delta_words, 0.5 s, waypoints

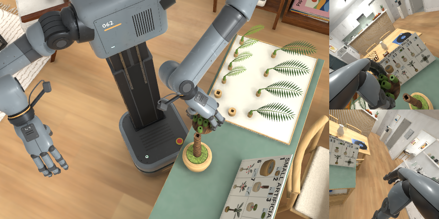R -387 861 308, 0 100 0, 43 0 -90, 96, tips 17 -13 122, 29 106 123, 6 107 125, -18 107 121. L 44 989 443, 0 100 1, -90 0 44, 64, tips 17 -7 124, 27 -86 125, 6 -90 125, -14 -42 57. Base. Camera 1417, -7 89 44, 100 8 0

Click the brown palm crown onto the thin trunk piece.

R right 1t500500500 L down 6 tipaway 0 close 15t500489500i500504500m500507500r500501500 B500500500
